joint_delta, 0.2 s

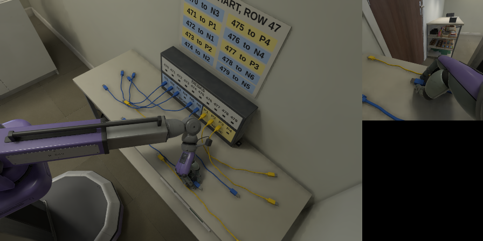R joints 17 83 189 -50 -99 160, 617 -359 14, 18 -61 -77, -96 -27 0, 3, tips 16 32 122, 15 64 122, 6 36 86, -8 31 78, -18 32 70. Torso joints 542. Base. Camera 379 -552 873, 33 46 -82, 85 -52 5

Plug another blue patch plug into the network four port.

R500500500500500499497t501513496i502489497m501498497r500500497l501499497 B500500500
